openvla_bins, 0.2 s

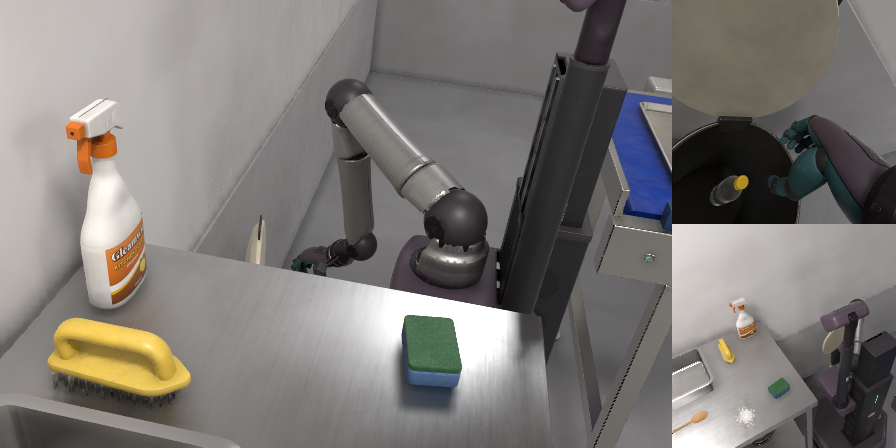R -74 154 1745, -19 77 61, -74 -52 42, 50, tips 15 14 124, 21 79 125, 4 79 125, -13 80 122, -28 82 109. Camera 1503, 8 -83 -55

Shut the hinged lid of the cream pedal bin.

127 100 107 137 106 125 134 128 128 128 128 128 128 128 128 128 128 128 128 128 128 128
